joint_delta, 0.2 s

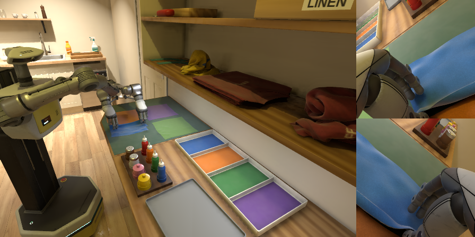R joints 118 0 -102 81 -78 92 -26, 441 152 27, 1 -1 -100, 54 -84 1, 28, tips 15 29 134, 25 72 135, 7 73 135, -11 43 71. L joints 42 64 -36 117 81 -64 -4, 610 246 28, 1 -1 -100, -55 84 -1, 29, tips 15 -28 134, 25 -72 135, 6 -73 136, -11 -43 71. Torso joints 579. Base. Camera 902 -1002 699, -2 89 -46, 100 3 2

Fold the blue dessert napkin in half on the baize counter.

R505504504502503504498501t500500500i500500500m500500500r500500500 L505503503503506495503501t500500500i500499499m500500500r500500500 B500500500
